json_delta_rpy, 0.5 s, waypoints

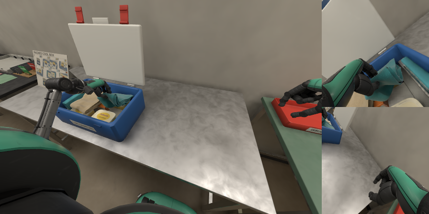R 480 -267 1091, 9 17 -98, 80 57 17, 14, tips 15 26 125, 15 68 126, 7 43 74, -10 40 66, -22 39 60. L 454 481 981, 27 0 -96, -96 0 -27, 6, tips 12 -37 123, 21 -58 125, 4 -59 125, -13 -53 122, -28 -54 109. Base. Head 20 40. Camera 116 29 1344, 66 26 -70, 34 -94 -3

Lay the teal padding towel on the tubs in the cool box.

{"right": {"position": {"x": 0.0, "y": -0.1, "z": 0.0}, "thumb": {"thumb_x": 0.1, "thumb_y": 0.1, "thumb_z": 0.0}, "index": {"index_x": -0.1, "index_y": -0.3, "index_z": 0.0}, "middle": {"middle_x": -0.1, "middle_y": 0.0, "middle_z": 0.0}, "ring": {"ring_x": 0.0, "ring_y": 0.2, "ring_z": -0.6}, "little": {"little_x": 0.2, "little_y": 0.0, "little_z": 0.1}}, "left": {"position": {"x": -38.5, "y": -1.9, "z": -22.7}, "rotation": {"roll": -0.3, "pitch": -0.7, "yaw": 0.0}, "grip": 0.00, "thumb": {"thumb_x": 5.6, "thumb_y": -21.8, "thumb_z": -9.0}, "index": {"index_x": -0.7, "index_y": 14.3, "index_z": -5.7}, "middle": {"middle_x": 0.5, "middle_y": 8.3, "middle_z": -3.5}, "ring": {"ring_x": 0.1, "ring_y": -0.2, "ring_z": -0.3}, "little": {"little_x": 0.1, "little_y": 0.0, "little_z": 0.0}}, "base": {"forward": 0.0, "left": -0.2, "turn_left": 0.0}}
